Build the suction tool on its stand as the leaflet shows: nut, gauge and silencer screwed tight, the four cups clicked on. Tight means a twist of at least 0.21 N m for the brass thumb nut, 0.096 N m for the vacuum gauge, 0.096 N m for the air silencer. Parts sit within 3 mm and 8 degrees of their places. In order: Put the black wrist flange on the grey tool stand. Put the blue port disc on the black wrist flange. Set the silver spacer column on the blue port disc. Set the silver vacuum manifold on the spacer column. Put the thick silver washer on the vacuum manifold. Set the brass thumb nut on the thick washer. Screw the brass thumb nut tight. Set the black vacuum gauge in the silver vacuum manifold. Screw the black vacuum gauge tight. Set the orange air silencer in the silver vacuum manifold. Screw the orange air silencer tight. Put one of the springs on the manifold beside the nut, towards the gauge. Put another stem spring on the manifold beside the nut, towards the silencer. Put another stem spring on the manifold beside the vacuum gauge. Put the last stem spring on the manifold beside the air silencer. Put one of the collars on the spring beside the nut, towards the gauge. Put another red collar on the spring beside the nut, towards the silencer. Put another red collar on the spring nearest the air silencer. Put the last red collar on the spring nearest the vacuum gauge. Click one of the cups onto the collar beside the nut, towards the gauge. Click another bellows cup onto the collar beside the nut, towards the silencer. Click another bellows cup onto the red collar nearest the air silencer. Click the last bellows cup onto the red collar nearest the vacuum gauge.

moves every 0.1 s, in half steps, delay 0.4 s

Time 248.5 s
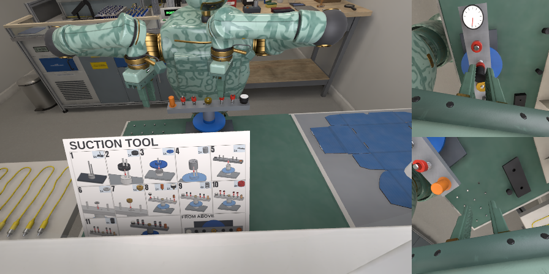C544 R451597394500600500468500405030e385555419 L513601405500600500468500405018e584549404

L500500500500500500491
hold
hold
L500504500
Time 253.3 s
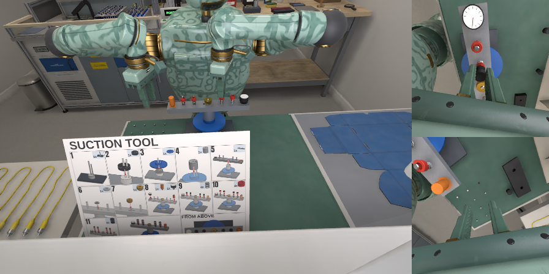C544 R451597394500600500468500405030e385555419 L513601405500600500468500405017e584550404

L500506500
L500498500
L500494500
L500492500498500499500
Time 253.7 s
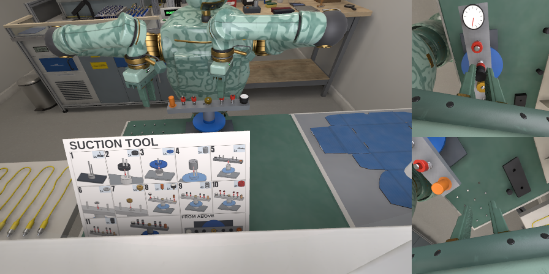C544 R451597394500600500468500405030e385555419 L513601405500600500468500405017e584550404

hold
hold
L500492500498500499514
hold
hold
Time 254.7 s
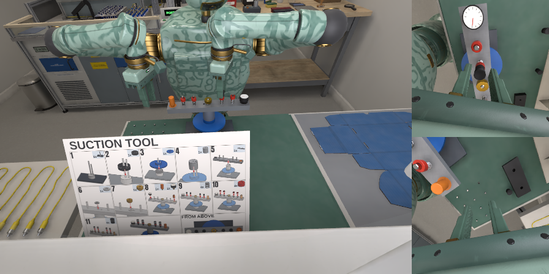C544 R451597394500600500468500405030e385555419 L513600405500600500468500405031e584549404

R485476483 L501472496
R464476460 L504462474500508500500
R446484437 L509464446500518500500
R435498425 L510484421500530500500
R437512428501500503500 L514506408500540500506
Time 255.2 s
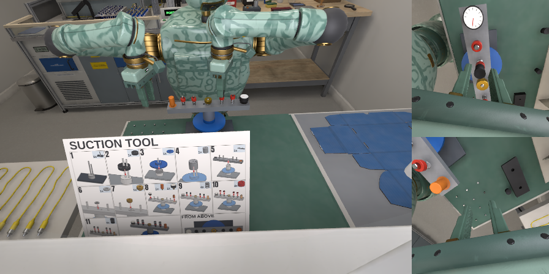C544 R450595392500600500468500405030e384554420 L513597405500600499468500405031e584547405

R455520450 L515522404500548500500
R477524474 L515532404497554501508
R490516491 L514540410497558501500
R497504497 L514550414498560499500
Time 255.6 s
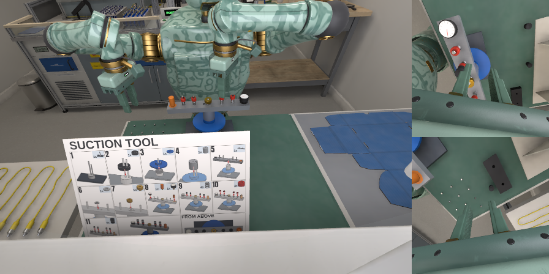C544 R437594377500600501468501405030e383554422 L515594390500600500449500414037e585545406

L513560420498560499500
L510570428498558499500
L509580438498556499500
L507586450497552501503
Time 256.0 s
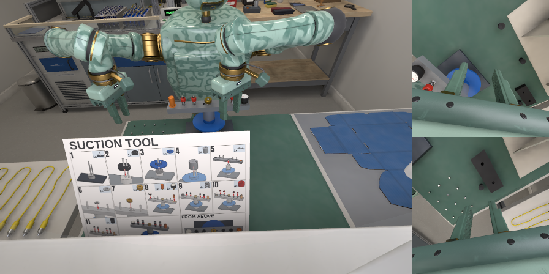C544 R434597373500600501468500405030e382555422 L519602370500600501418500443045e582549403

L505590464497544501500
L503586476498534499500
L501566490498520499500
L499544497
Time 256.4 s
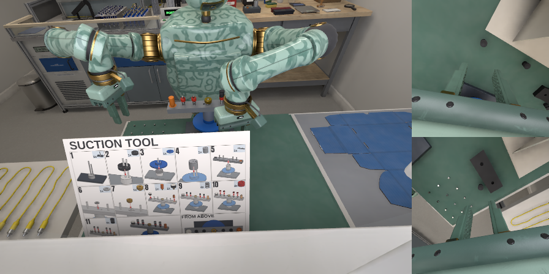C544 R434597373499600500468500405030e382555422 L521619356500600501402500481048e578558399

L499522502
L499506502500502500500
hold
hold
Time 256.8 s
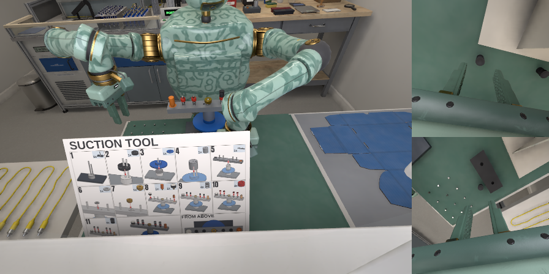C544 R434597373499600500468500405030e382555422 L521633353500600500400500497048e577566397

L502512501498498499487
L503526499
L503538499
L503542499499500502500
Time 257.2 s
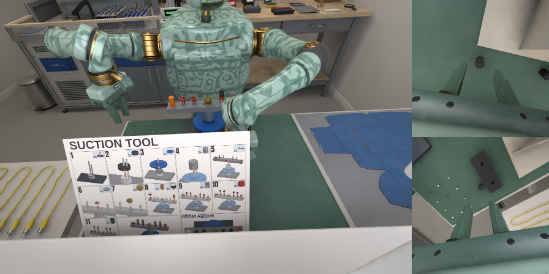C544 R434597373499600500468500405030e382555422 L521634353500600500400500498048e577567396

L500534500
L500520500
L499508502
L499502502
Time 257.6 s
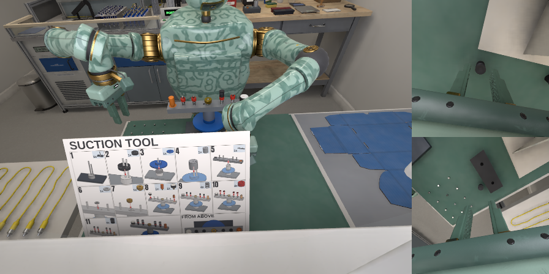C544 R434597373499600500468500405030e382555422 L522642352500600500400500497035e577571396

hold
L500498500500500500465
hold
hold
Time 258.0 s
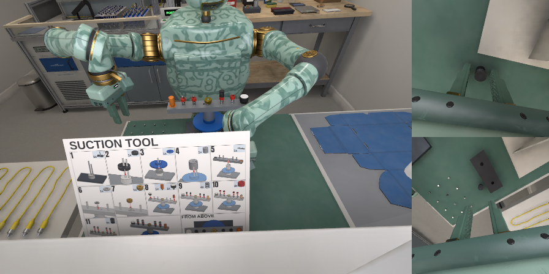C544 R434597373499600500468500405030e382555422 L522645352500600499400500497035e577573396

hold
hold
hold
L499484502
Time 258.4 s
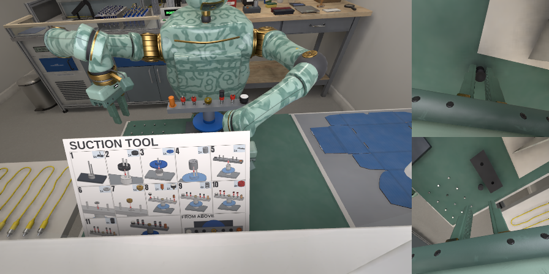C544 R434597373499600500468500405030e382555422 L522645352500600500400500497013e577573396

L498466506500498500500
L493438515500490500500
L488418526500482500500
L480410538500474500500
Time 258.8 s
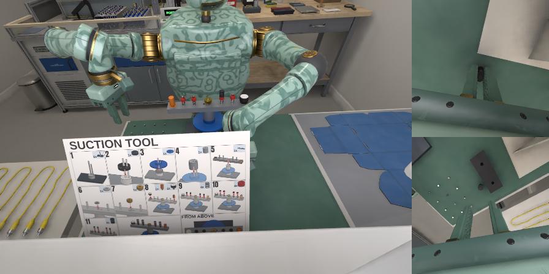C544 R434597373499600500468500405030e382555422 L522644352500600500400500497011e577572396

L470414549502468501500
L465420558503466499500
L461426565503462499500
L457432570502460501500
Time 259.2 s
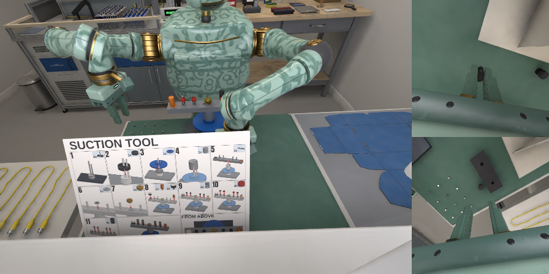C544 R434597373499600500468500405030e382555422 L519628357499600499401499485011e578563397

L453436575500460500500
L453442577500460500500
L451448581502462501500
L449454582502464501500
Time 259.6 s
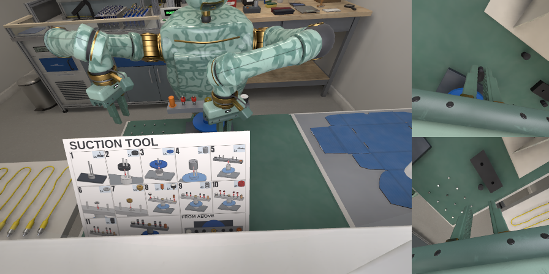C544 R434597373499600500468500405030e382555422 L510612370500600499409500458011e576554400

L449458582502468501500e460484502
L449466582502472501500
L453476577502478501500
L464492560502486501500
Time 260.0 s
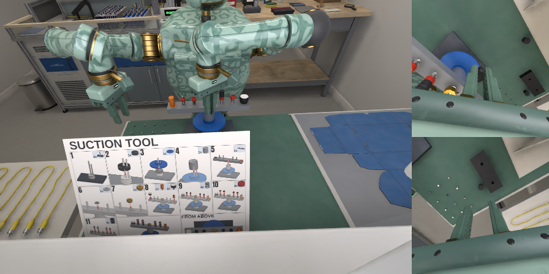C544 R434597373499600500468500405030e382555422 L500600387500600499425499434011e570547402

L478504535
L491506516
L498502506499500502500
L499500502
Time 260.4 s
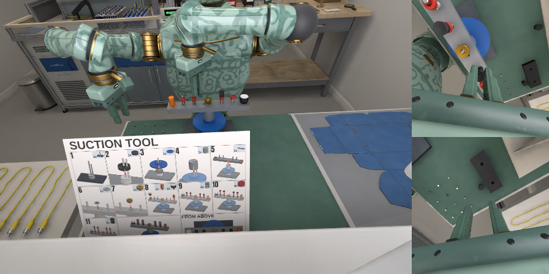C544 R434597373499600500468500405030e382555422 L490595402500600499437500422011e561544402

hold
hold
hold
L498506499501500498500
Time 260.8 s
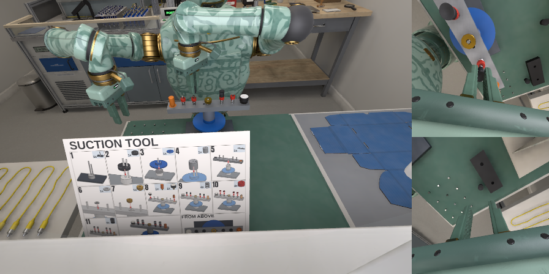C544 R434597373499600500468500405030e382555422 L489596405499600499438499422011e560545402

L496512499
L498512499
L499510502
L501508503
L501506503500500500510
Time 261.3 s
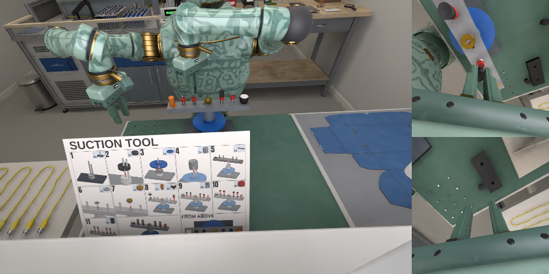C544 R434597373499600500468500405030e382555422 L488597404500600500438500422011e559546401

L500504500500500500506
hold
hold
hold
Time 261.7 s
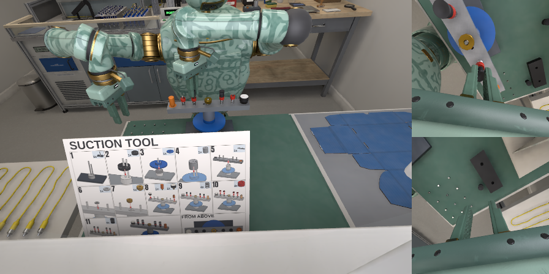C544 R434597373499600500468500405030e382555422 L488599404500600500438500422011e559547401

hold
hold
L501500503
L499504502
L500506500
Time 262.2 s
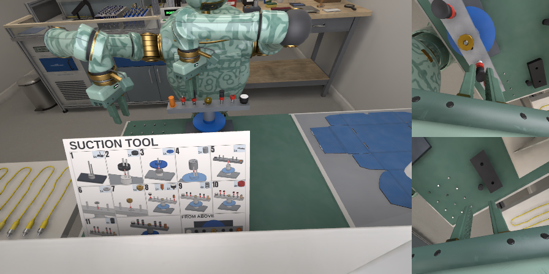C544 R434597373499600500468500405030e382555422 L488600404500600500438500422017e559547401

L500504500
L500502500
hold
L500500500500500500491
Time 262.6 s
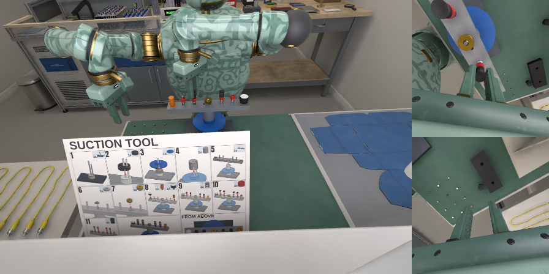C544 R434597373499600500468500405030e382555422 L488600404500600500438500422017e559547401

L499500502500500500491
L500500500500500500491
hold
L500502500
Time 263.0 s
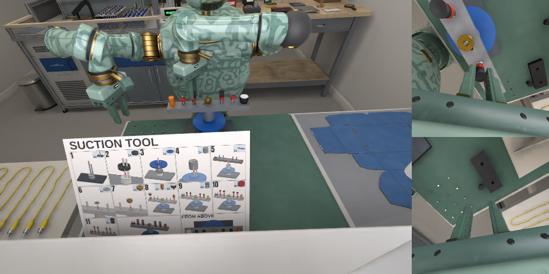C544 R434597373499600500468500405030e382555422 L488601404500600500438500422018e559548400

L500506500
L500510500
L500514500
L500516500
L500516500
L500512500
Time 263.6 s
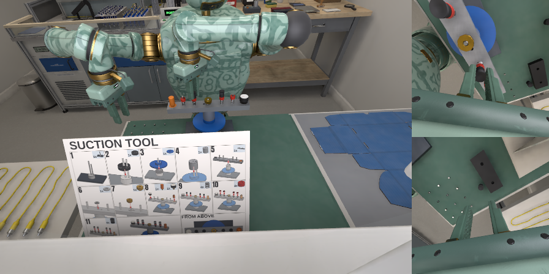C544 R434597373499600500468500405030e382555422 L488601404500600500438500422017e559548400

L500506500
L500500500
L500496500
L500492500
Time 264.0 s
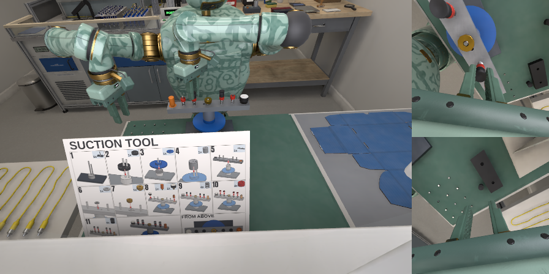C544 R434597373499600500468500405030e382555422 L488601404500600500438500422017e559548400

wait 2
L500492500498500499514
hold
L500494500500500500500
hold
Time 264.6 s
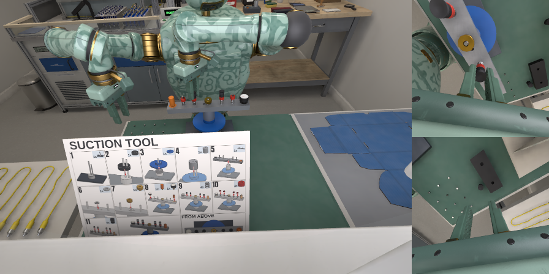C544 R434597373499600500468500405030e382555422 L488601404500600500438500422017e559548400

hold
hold
R497514503500508500500 L501484503
R494534505500522500506 L506470502
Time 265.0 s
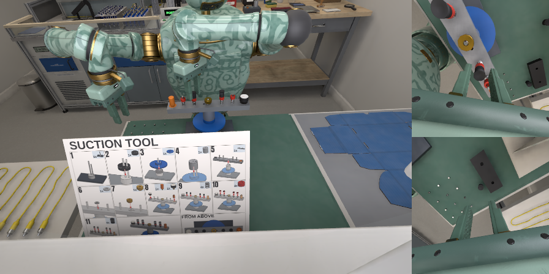C544 R434597373499600500468500405030e382555422 L488600404500600499438500422031e559547401

R491560508498550499500 L528460498
R491578510498578499511 L554456494
R491584508499594502500 L581466490
R494582506499600502500 L597482486
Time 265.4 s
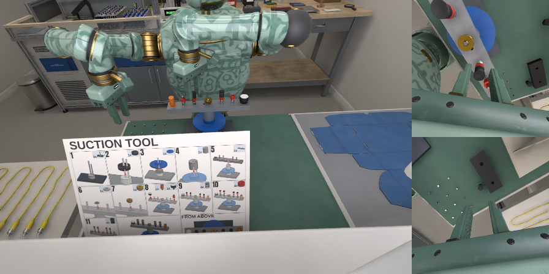C544 R434599373499600500464500407032e381557422 L488598404500600500438500422031e560545401

R496584507497598501500 L603492484
R494584506497590501500 L605496487
R496566505498562499500 L602500488
R499544502498532499500 L603502486
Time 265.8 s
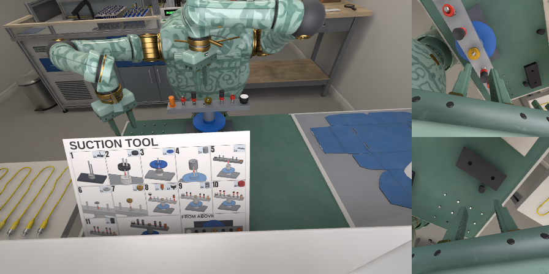C544 R432616375499600501418500443047e378568423 L501591402500600499438499422031e576542405

R500522500500512500500 L605506485
L605510487
L598518487
L590522488
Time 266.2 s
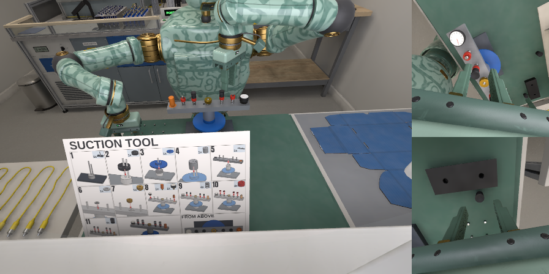C544 R431632375500600500400500495047e376577423 L523590399499600500438499422031e596544412

L563524493499500497500
L535522496
R499500502 L513514498
hold
